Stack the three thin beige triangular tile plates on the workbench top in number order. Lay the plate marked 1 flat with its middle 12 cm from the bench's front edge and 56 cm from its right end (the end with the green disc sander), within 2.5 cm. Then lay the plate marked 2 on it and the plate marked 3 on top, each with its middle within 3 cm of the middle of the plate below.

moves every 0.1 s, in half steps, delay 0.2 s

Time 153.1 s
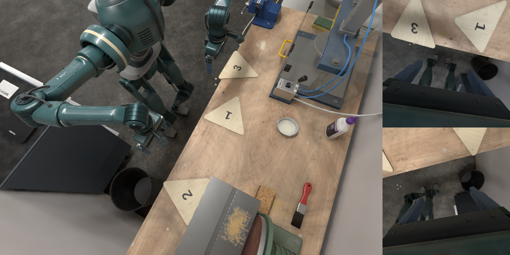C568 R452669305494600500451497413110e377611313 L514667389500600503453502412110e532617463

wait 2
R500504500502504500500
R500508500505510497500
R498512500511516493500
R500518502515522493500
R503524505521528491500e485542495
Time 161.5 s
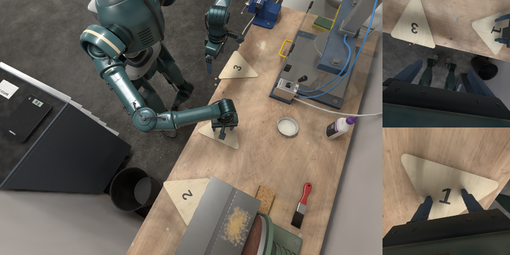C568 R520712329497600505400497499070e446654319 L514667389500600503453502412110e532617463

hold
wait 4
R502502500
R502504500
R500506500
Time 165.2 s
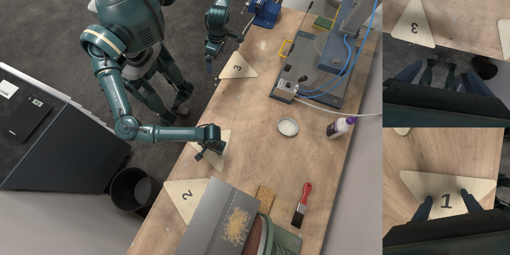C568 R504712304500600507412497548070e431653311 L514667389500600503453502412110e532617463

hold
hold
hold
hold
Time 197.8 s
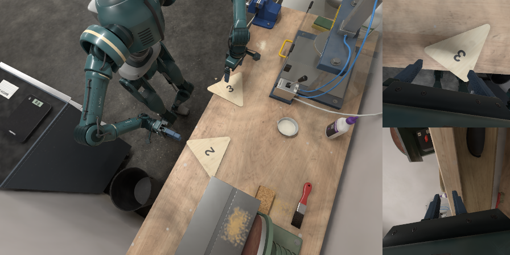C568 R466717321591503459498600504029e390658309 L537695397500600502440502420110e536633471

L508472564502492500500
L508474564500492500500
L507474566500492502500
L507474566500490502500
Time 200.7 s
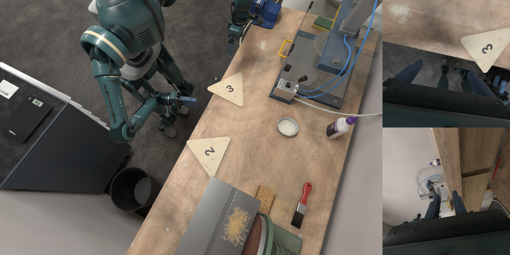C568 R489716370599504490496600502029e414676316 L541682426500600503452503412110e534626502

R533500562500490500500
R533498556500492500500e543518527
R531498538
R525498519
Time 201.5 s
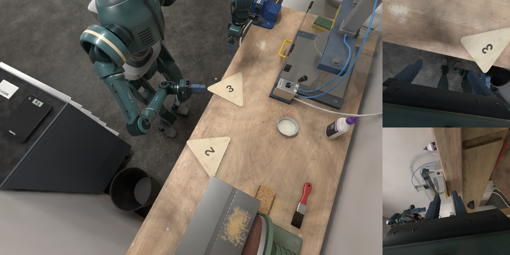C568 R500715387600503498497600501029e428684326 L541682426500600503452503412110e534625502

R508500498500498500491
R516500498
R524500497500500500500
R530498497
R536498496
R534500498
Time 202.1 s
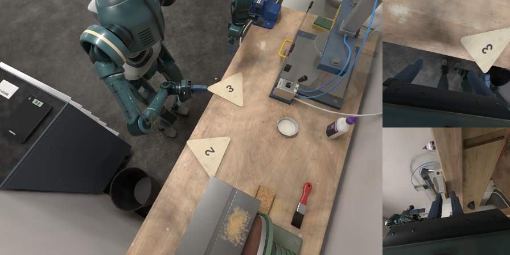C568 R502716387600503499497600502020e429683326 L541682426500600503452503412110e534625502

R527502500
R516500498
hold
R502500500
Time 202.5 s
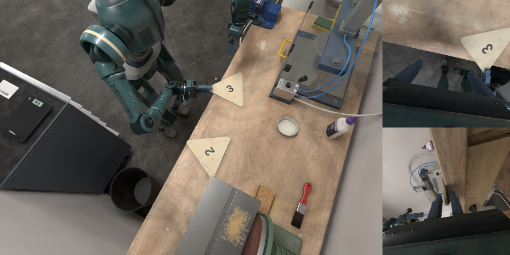C568 R509715386600503498497600502020e432683327 L541682426500600503452503412110e534625502

hold
hold
R500500500502500500480
hold
hold
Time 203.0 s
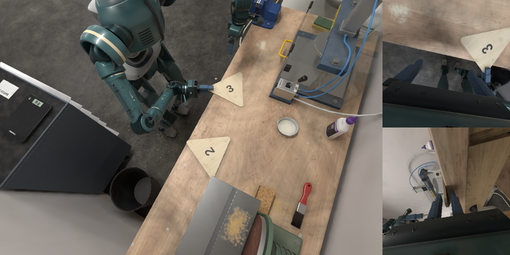C568 R510715386600503498497600502020e433683327 L541682426500600503452503412110e534625502

hold
hold
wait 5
R500488500
R500476498
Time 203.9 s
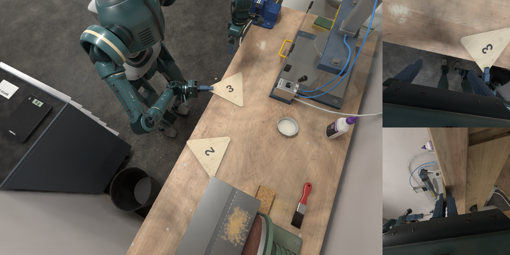C568 R510715386600503499497600502005e432683327 L541682426500600503452503412110e534625502

R495466489500504500500
R489464478498506500500
R485468469500508498500
R483476463500508498500e483480479
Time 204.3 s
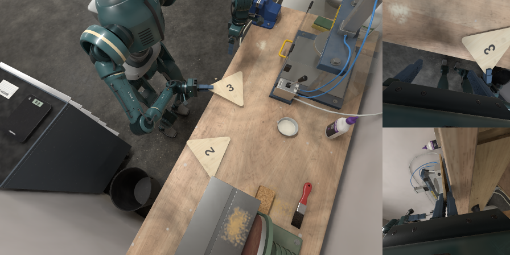C568 R510711385600504498496600502005e432681325 L541682426500600503452503412110e534625502

R480486459500508498500
R476494456500508500500
R475500452500508500500
R474500450500508500500
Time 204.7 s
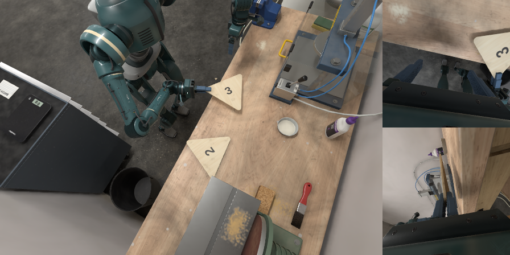C568 R506706378600504492496600502005e428677321 L541682426500600503452503412110e534625502

R474500450500508498500
R475500452500508498500
R475500452500508500500
R475500452500508500500e472480484
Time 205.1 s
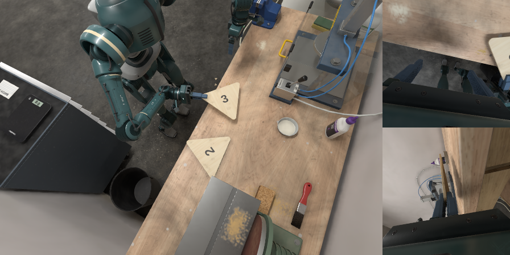C568 R501706368599504486496600502005e420674316 L541682426500600503452503412110e534625502

R477500454500508498500
R479498452500508498500
R477498452500508500500
R477498452500508500500
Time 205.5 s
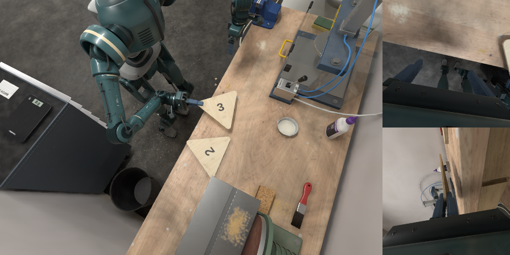C568 R495706358598504481497600502005e414670313 L541683426500600503452503412110e534625502

R477498452500508498500
R475500454500508498500
R475500452500510500500
R477498452500510500500
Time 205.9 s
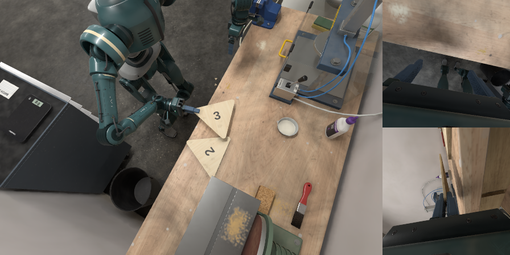C568 R491706348597504475497600503005e406666310 L541682426500600503452503412110e534625502

R477498452500508498500e475476491
R477500452500508498500
R475500452500508500500
R473500453500508500500
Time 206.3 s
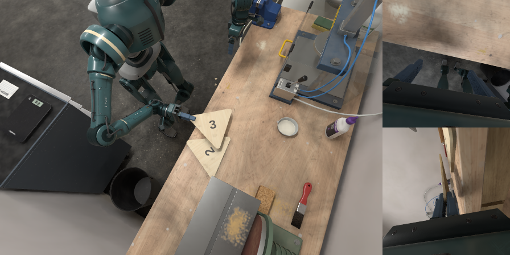C568 R485706338595504469497600503005e400661309 L541682426500600503452503412110e534625502

R473502453500506500500
R475504452500506500500
R477502454
R478504456498504498500
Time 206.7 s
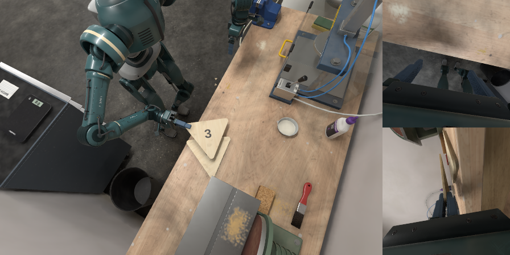C568 R480706328593504464497600504005e393657308 L541682426500600503452503412110e534625502

R478510456498504498500
R479516462500504500500
R486518474
R494516491
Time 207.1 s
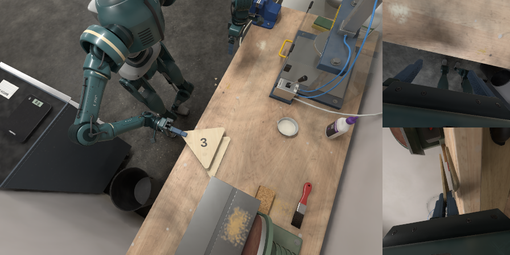C568 R475708319592504462497600503005e388653308 L541682426500600503452503412110e534625502

R500510500
hold
R500500500
hold
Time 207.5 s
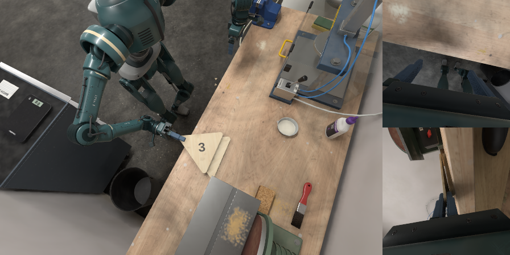C568 R473711316592504461497600503005e387653308 L541682426500600503452503412110e534625502

R500500500500500498500
R500502500
R498504498499500496500
R498506498
R500506500
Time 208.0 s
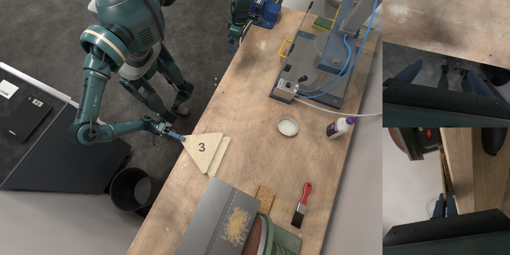C568 R473711316592504461498600503005e388654308 L541682426500600503452503412110e534625502

hold
hold
hold
R500500500500500500515
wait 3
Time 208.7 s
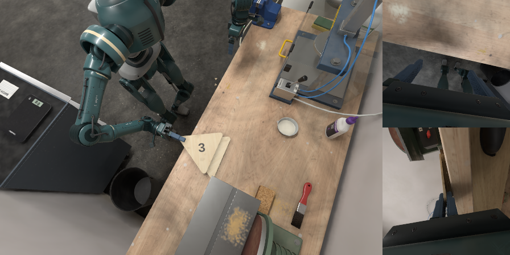C568 R473712316592503461498600503005e388655308 L541682426500600503452503412110e534625502

hold
hold
hold
hold
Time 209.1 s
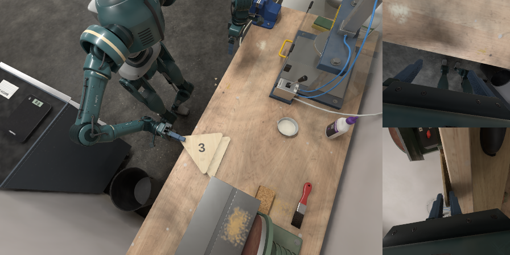C568 R473712316592503461498600503020e388655308 L541682426500600503452503412110e534625502

R497500503
R491500506
R483502508
R476502512
R472500513
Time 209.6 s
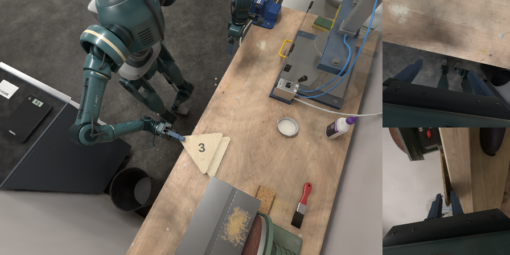C568 R472712316592503461499600503020e388655308 L541682426500600503452503412110e534625502

R472500513
R474506512
R480516511e508506500
R487520507
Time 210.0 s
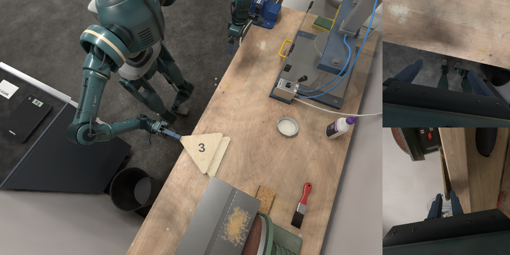C568 R467712319592503461498600503020e385654309 L541682426500600503452503412110e534625502

R496518501
R498512500
R500506500
hold
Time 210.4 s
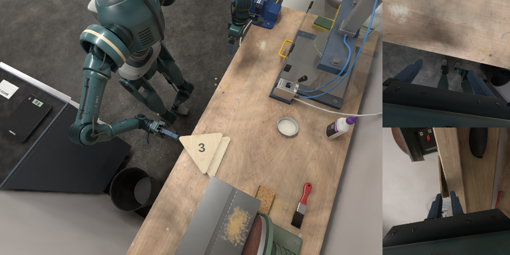C568 R464716320592503461499600503020e387656309 L541682426500600503452503412110e534625502

hold
hold
R502498500
R506498499
R508498498
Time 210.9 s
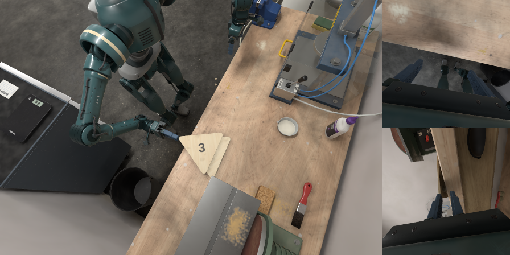C568 R464717320592503461499600503020e387656309 L541682426500600503452503412110e534625502

R508498498
R507498496
R507498496
R509498496
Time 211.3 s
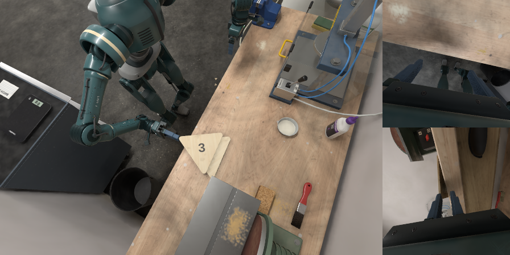C568 R465716320592503461498600503020e388656309 L541682426500600503452503412110e534625502

R511500495
R511500495
R511500495
R511500495
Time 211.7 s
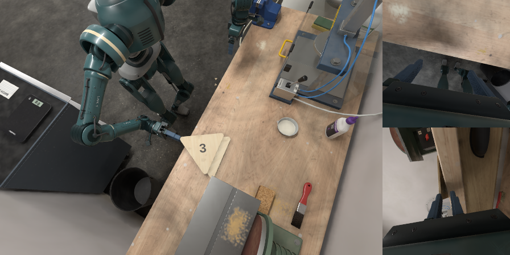C568 R467716319592502461499600503021e388656309 L541682426500600503452503412110e534625502

R511500495
R509500496
R509500496
R511500495
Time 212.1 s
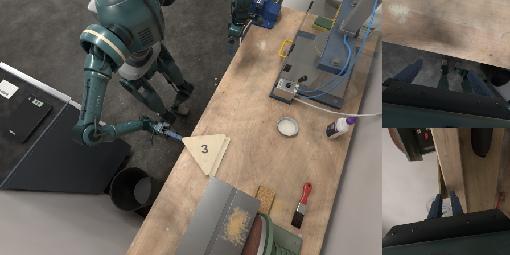C568 R470716318592503461499600503020e389657309 L541682426500600503452503412110e534625502

R511500493
R509498494
R509498496
R509500496
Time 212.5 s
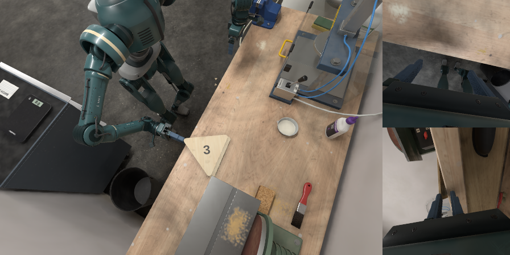C568 R472716317592503461498600503020e390657309 L541682426500600503452503412110e534625502

R509500496
R507500496
R505500497
hold
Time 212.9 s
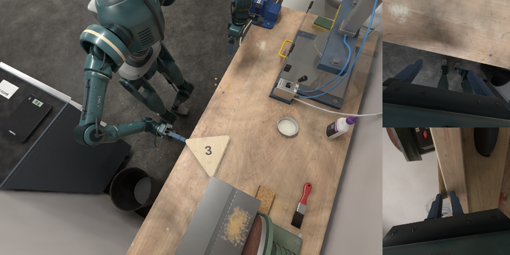C568 R474716316592502461499600503020e391657308 L541682426500600503452503412110e534625502

R502500500
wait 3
R492500502
R483500506
R472500511
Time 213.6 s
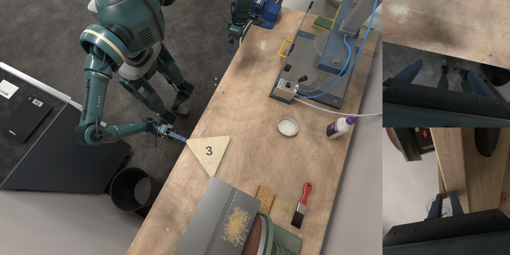C568 R474716316592503461499600503020e391657308 L541682426500600503452503412110e534625502

R466498514500500500540
R464496512500500500540
R465492508500500500540
R467486499500500500540
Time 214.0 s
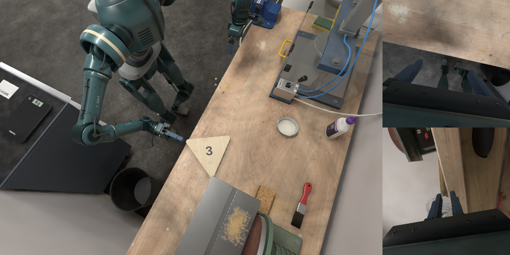C568 R469715318592503461498600503022e388656309 L541682426500600503452503412110e534625502

R467480491500500500540
R467476489500500500540
R469476489500500500540
R469478489500500500540
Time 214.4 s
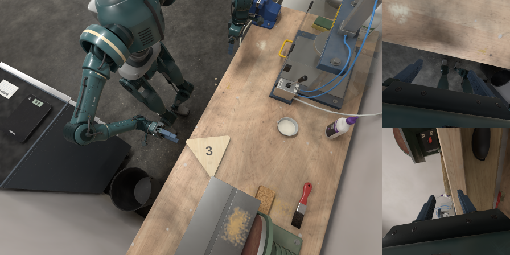C568 R462713318592503461498600503058e383652309 L541682426500600503452503412110e534625502

R467478489500500500534
R465476490
R467478489
R475482491
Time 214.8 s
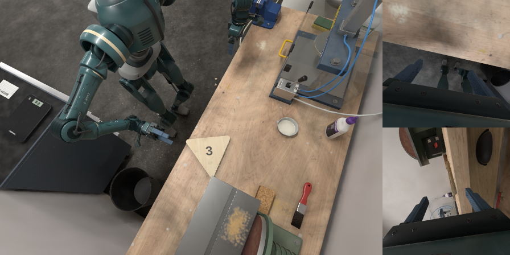C568 R455708316592503461498600504094e376646310 L541682426500600503452503412110e534625502

R487488495
R495494497
hold
hold
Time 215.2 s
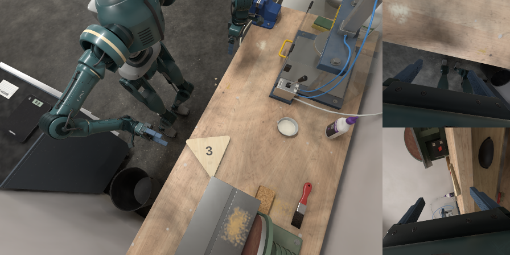C568 R450704314592503461498600503110e371640312 L541682426500600503452503412110e534625502

R500500500
hold
hold
hold
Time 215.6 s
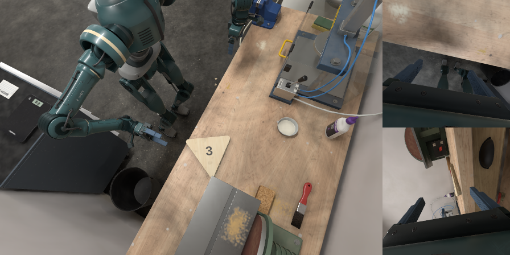C568 R450704314592503461498600503110e370640312 L541682426500600503452503412110e534625502

hold
hold
hold
hold
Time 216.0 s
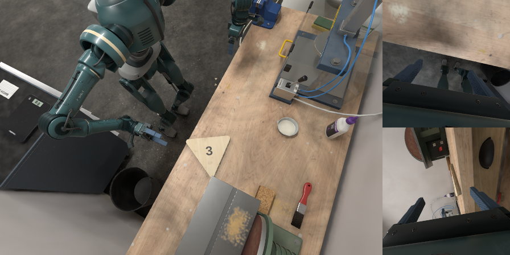C568 R450704314592503461498600503110e370640312 L541682426500600503452503412110e534625502

done
